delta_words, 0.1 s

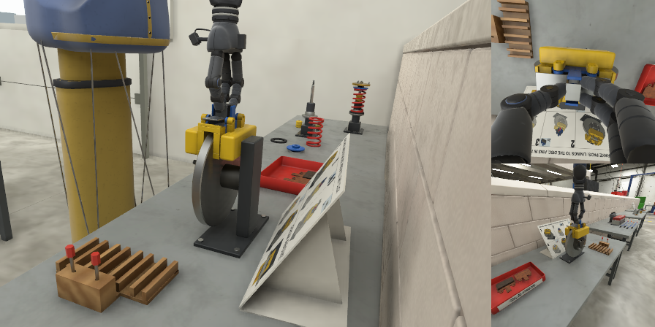R -45 131 848, 2 100 -6, 35 5 93, 18, tips 0 -21 176, 15 20 178, -15 19 178. Base. Camera 463, 2 31 95, 100 -6 0

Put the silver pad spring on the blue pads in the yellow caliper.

R down 4 away 2 tipaway 1 close 15t500517493i500488496m500486495 B500500500
